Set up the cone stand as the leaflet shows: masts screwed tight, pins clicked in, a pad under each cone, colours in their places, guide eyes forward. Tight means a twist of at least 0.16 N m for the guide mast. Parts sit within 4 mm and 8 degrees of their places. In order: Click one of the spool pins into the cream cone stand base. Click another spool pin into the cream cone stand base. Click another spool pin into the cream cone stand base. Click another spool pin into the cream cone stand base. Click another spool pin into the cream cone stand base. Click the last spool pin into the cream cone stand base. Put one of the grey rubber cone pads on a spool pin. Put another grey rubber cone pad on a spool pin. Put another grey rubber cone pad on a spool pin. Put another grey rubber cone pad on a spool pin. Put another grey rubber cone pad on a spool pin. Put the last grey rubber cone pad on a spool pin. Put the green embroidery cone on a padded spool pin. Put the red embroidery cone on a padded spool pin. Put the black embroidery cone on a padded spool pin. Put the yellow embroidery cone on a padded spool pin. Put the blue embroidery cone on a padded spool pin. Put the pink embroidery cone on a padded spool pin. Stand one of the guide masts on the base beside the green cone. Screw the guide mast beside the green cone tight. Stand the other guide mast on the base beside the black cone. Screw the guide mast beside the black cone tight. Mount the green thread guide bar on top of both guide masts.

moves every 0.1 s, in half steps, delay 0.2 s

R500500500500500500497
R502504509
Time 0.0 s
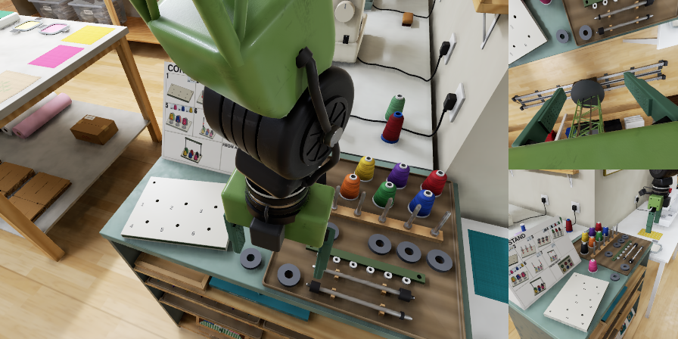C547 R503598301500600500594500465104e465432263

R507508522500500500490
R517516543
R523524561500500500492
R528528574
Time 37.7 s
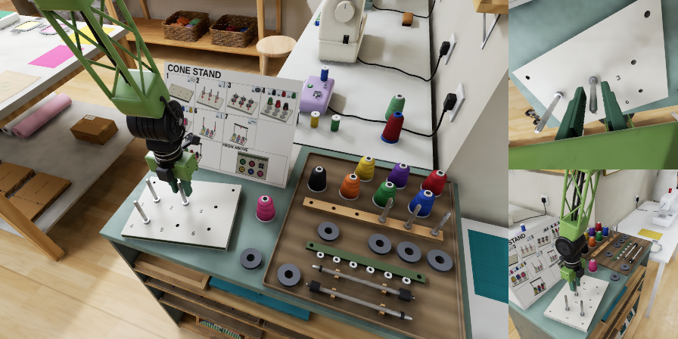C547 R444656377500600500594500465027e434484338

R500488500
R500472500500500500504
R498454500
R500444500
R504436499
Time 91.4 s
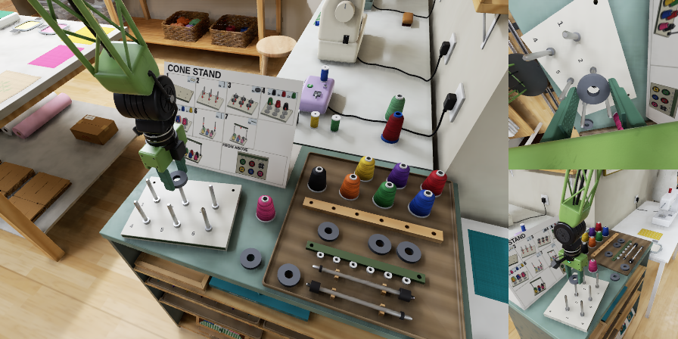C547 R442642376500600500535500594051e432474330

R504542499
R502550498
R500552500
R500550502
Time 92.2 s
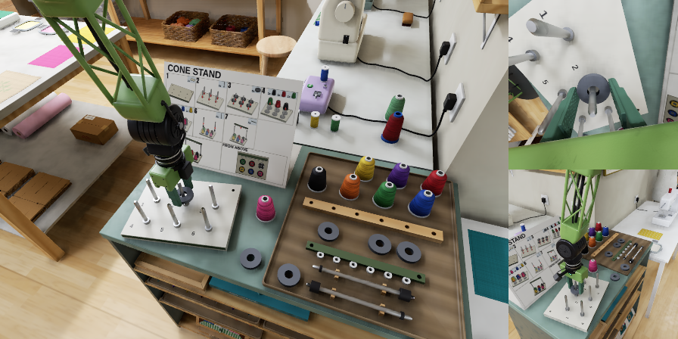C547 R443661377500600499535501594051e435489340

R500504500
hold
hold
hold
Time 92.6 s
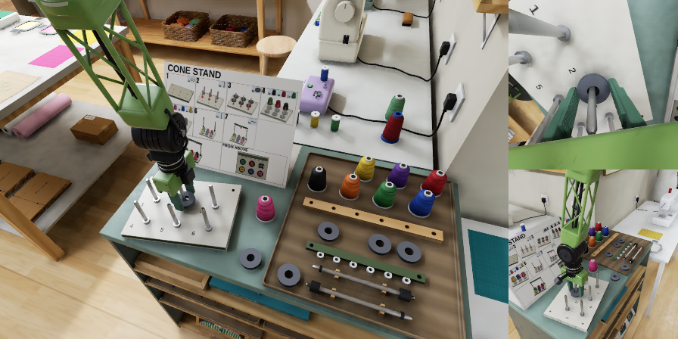C547 R443664377500600500535500594051e435491341

R496500499
R494500499
R496502499
hold
R500504500
R500506500
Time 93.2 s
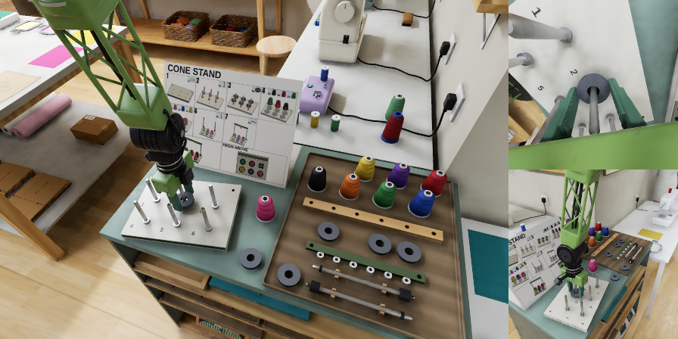C547 R442664376500600500535500594051e435491341

R500508500
R500508502
R500506500
R500506500
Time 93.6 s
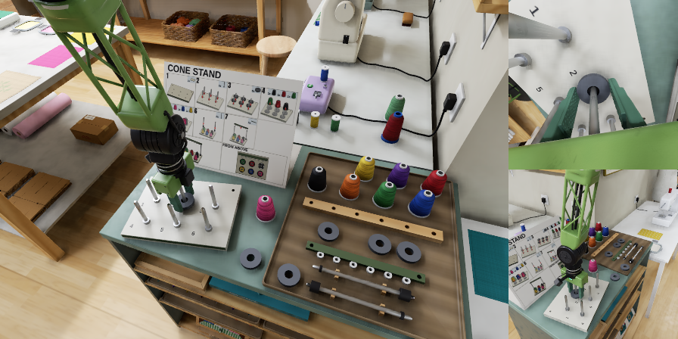C547 R442665377500600500535500594051e435492341

R500506500
R500506500
R498506500
R498508500
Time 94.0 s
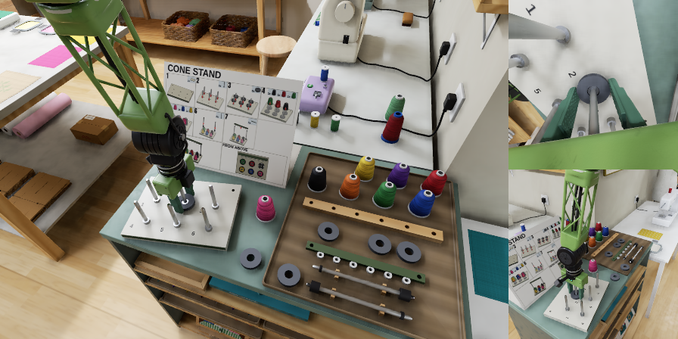C547 R442667377500600500535500594051e435493342

R500500500
hold
hold
hold
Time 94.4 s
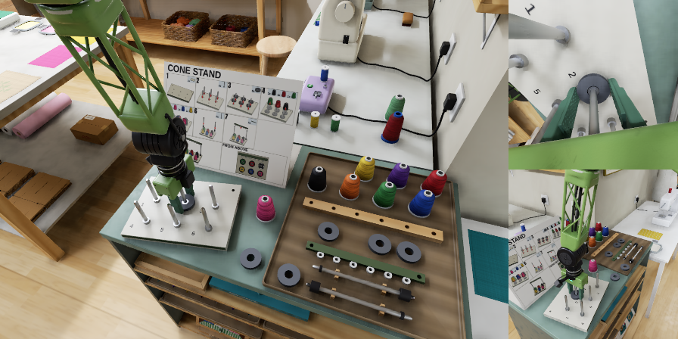C547 R442667376500600500535500594051e435493342

hold
hold
R500500500500500500514
R500500500500500500510
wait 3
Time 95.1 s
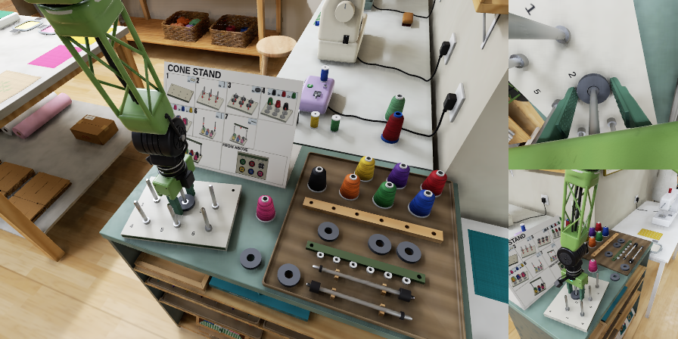C547 R442667376500600500535500594061e435493342

hold
R500488500
R498474500
R498456500
R500442502
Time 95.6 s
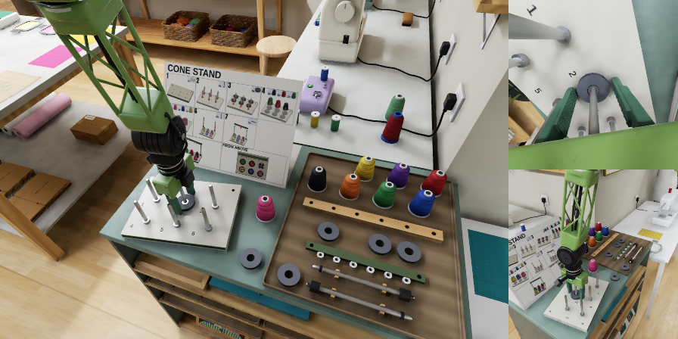C547 R442664376500600500535500594061e435491341

R502426502
R502418500
R506414499
R513420495500498500500
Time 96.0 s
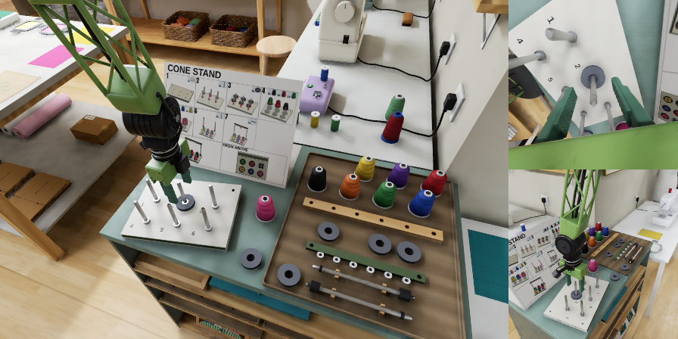C547 R442647377500600500535500594061e433479334

R538444488
R564472482
R583492476
R590500473500500500504
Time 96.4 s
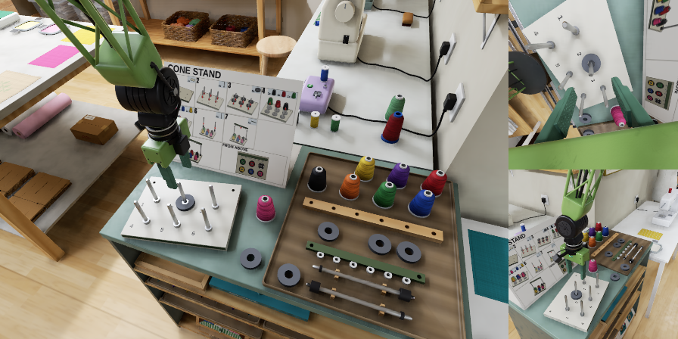C547 R450637375500600500534500594061e437469325

R594502474
R596502475
R594502474500500500497
R594502474
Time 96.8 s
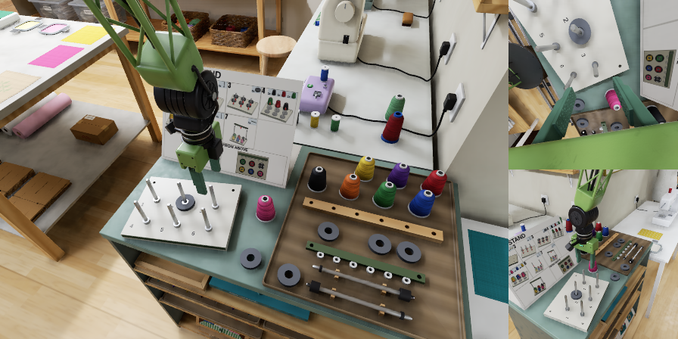C547 R469637369500600500534500594065e451470321

R594504474
R592504474
R589502471
R589500471
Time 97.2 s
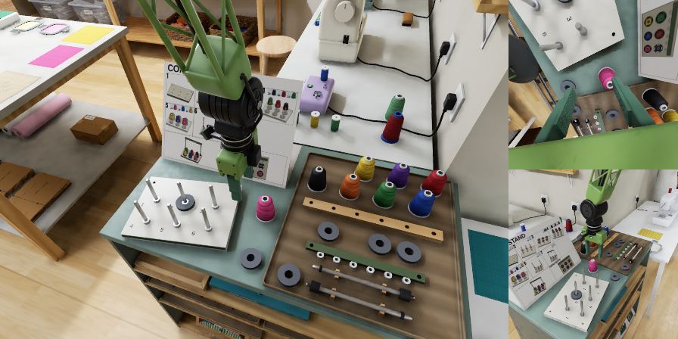C547 R489637363499600500534500594062e466471316

R593498472
R596498475
R596502475
R594504474498500500504
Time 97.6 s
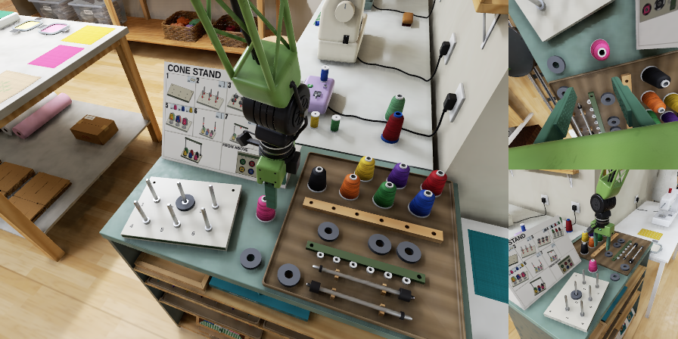C547 R512637357499600500534500594062e478473310

R592506474
R590506473
R592506474500500498497
R592506474
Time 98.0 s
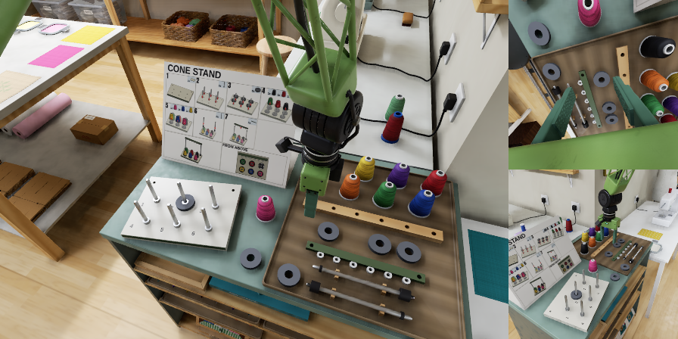C547 R531638351499600499534501594066e491477304

R594506476
R592504474
R592500474
R592500476
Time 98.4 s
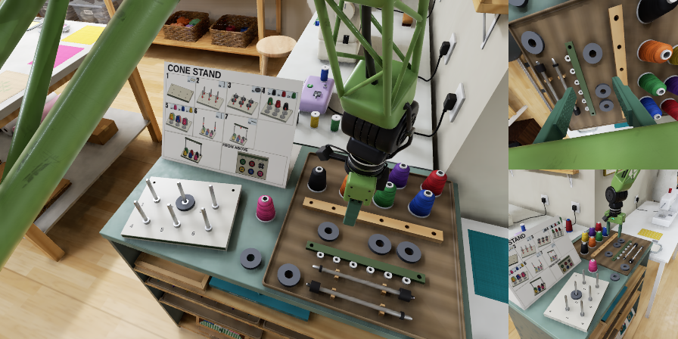C547 R549639346500600499534501594063e503482298

R594500476
R592502474
R588508475
R577522479
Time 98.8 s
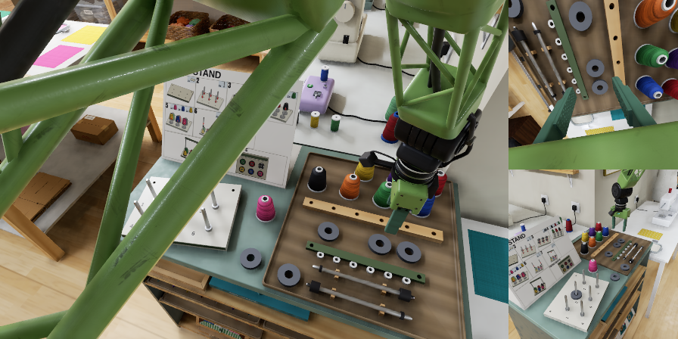C547 R569639341500600499534501594063e513487292

R550548487
R522572495
R506586501
R502588500
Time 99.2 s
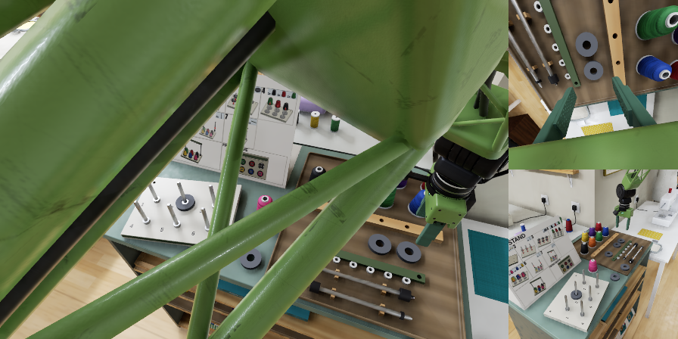C547 R580649338500600499534501594063e522498291

R500578500
R500566500
R498548500
R500532500
